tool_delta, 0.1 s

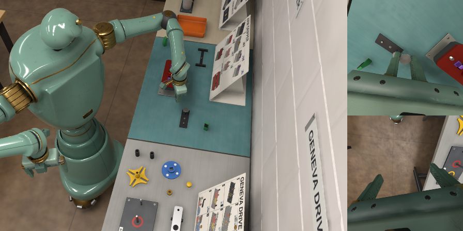R -410 1129 536, 0 100 0, 98 0 18, 110. L 71 1285 1016, 1 100 -1, -27 1 96, 25. Base. Camera 1407, 3 82 58, 100 -4 0

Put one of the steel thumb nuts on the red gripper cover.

R500500500500500500500 L507548479499501500475 B500500500
